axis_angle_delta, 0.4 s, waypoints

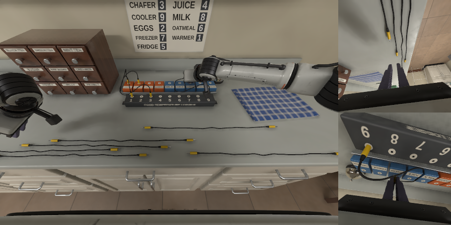R 704 -120 58, 72 7 -69, -9 100 0, 8. L 368 534 85, -1 71 -71, -100 -1 0, 17. Base. Head 0 50. Camera 146 0 449, 64 0 -77, 0 -100 0

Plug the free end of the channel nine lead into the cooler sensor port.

right position: -0.5 -0.1 0.2; rotation: 0.01 0.99 -0.13 1.4; gripper: 2.2
left position: 0.1 0.0 0.0; rotation: -0.52 0.10 0.85 0.3
base: 0.0 0.0 0.0
